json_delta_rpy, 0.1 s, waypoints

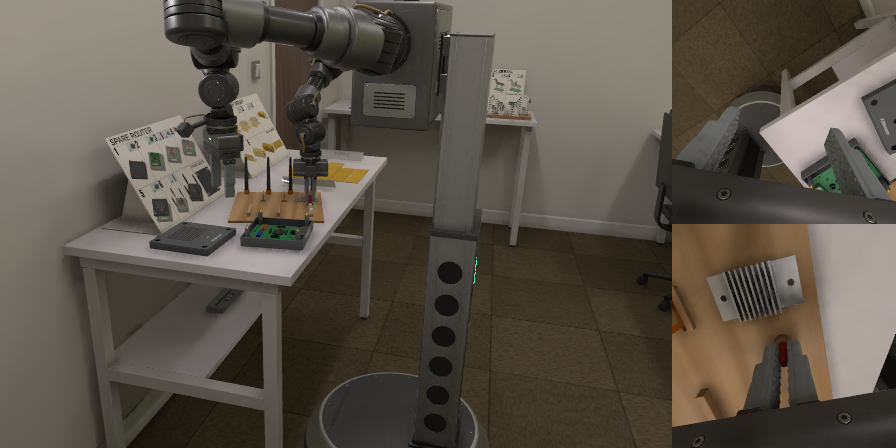R 371 -259 38, 0 0 -100, -94 -34 0, 9. L 371 349 238, 1 0 -100, 70 -71 0, 80. Base. Camera -197 1456 596, 25 -91 -34, -96 -28 2

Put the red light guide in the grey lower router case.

{"right": {"position": {"x": -2.8, "y": 9.6, "z": 30.0}, "rotation": {"roll": -0.1, "pitch": -0.1, "yaw": -0.7}, "grip": 0.00}, "left": {"position": {"x": -0.2, "y": 0.2, "z": -0.3}}}
